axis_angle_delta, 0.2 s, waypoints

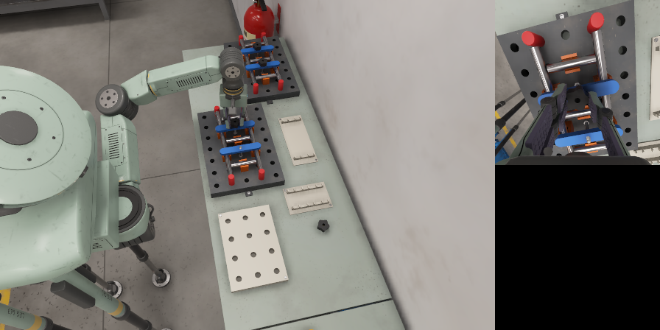R 576 335 102, 0 0 -100, 97 -23 0, 32. Base. Camera 462 -431 1006, 11 54 -84, 98 -20 0

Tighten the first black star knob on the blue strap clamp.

position: 0.0 0.0 0.2; rotation: 0.00 0.00 -1.00 27.4; gripper: 0.0
base: 0.0 0.0 0.0
